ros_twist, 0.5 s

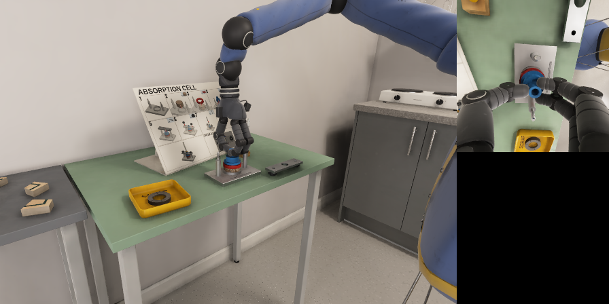R 691 25 72, -8 1 -100, -98 18 8, 10, tips 0 -17 157, 15 16 160, -15 15 159. Base. Camera 169 646 359, 62 -71 -33, -75 -66 1

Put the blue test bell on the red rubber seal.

twist: {linear: {x: 0.000, y: 0.001, z: -0.004}, angular: {x: -0.02, y: 0.00, z: 0.00}}
gripper: {position: 0.000}
thumb: {thumb_x: 0.000, thumb_y: -0.009, thumb_z: 0.004}
index: {index_x: 0.000, index_y: 0.010, index_z: 0.006}
middle: {middle_x: 0.000, middle_y: 0.008, middle_z: 0.005}
cmd_vel: {linear: {x: 0.000, y: 0.000}, angular: {z: 0.000}}
